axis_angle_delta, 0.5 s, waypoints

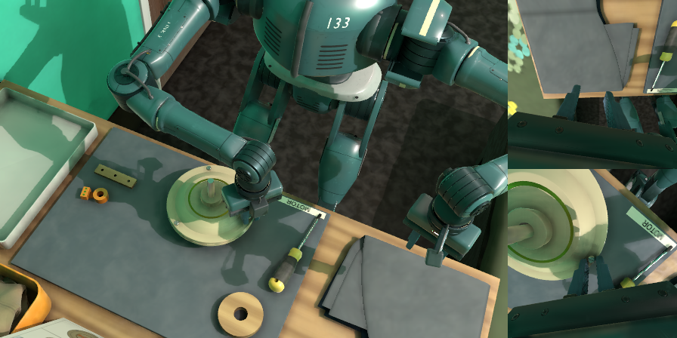R 416 24 75, -2 -1 -100, -74 67 0, 14. L 401 363 191, 0 0 -100, -26 -97 0, 40. Base. Camera 938 228 1104, -51 -20 -83, -42 91 4

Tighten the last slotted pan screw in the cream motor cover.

right position: -0.7 0.1 0.0; rotation: 0.00 0.00 1.00 68.1
left position: 0.0 0.0 0.0; rotation: 0.74 -0.56 0.37 0.2
base: 0.0 0.0 0.0
